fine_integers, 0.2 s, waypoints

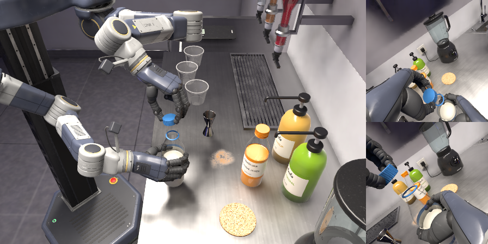R 535 137 111, -8 94 -34, 100 8 0, 44, tips 16 17 124, 21 75 125, 4 78 125, -13 82 121, -27 82 109. L 526 122 251, 24 -5 -97, -85 -50 -18, 27, tips 15 -25 124, 24 -67 126, 6 -67 125, -10 -43 55, -22 -42 51. Camera 962 -244 749, -54 51 -67, 69 72 0
53530,13701,11081,-13881,-15063,-9746,4434,1609,1687,12384,2110,7471,12460,379,7771,12535,-1273,8200,12132,-2714,8245,10865,52637,12245,25104,-26323,15260,-3504,2667,1495,-2521,12404,2399,-6721,12553,649,-6655,12517,-1048,-4250,5549,-2222,-4194,5085

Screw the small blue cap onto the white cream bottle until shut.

53543,13692,11043,-13940,-15106,-9699,3004,1441,4788,11585,2008,5874,12161,396,6708,12293,-1176,7669,12138,-2564,7946,10888,52645,12218,24439,-26307,15261,-3551,1299,1816,-5586,11240,2154,-4907,11997,584,-5117,11906,-976,-4203,5590,-2171,-4148,5124
